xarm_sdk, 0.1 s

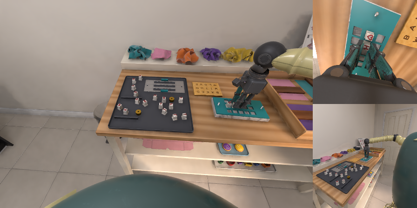R 676 -160 894, -1 0 -100, 96 27 -1, 20. Camera 124 29 1353, 63 26 -73, 37 -93 0
arm.set_servo_cartesian([675.7, -160.2, 894.1, -179.7, -0.1, 105.5])
arm.set_gripper_position(153)

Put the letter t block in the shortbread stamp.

arm.set_servo_cartesian([675.9, -160.7, 900.7, -179.7, -0.1, 105.4])
